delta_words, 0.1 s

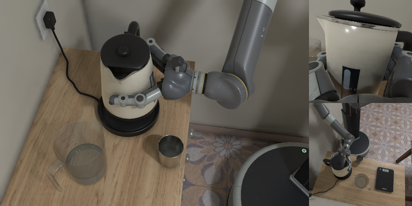R -78 714 603, -98 1 21, 21 -16 97, 127, tips 0 -86 173, 30 63 178, 0 64 178, -30 65 178. Camera 886, 0 82 58, 100 0 0

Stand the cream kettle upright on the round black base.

R left 5 down 10 away 2 tipnear 3 close 15t500532506i500479500m500481500r500486500
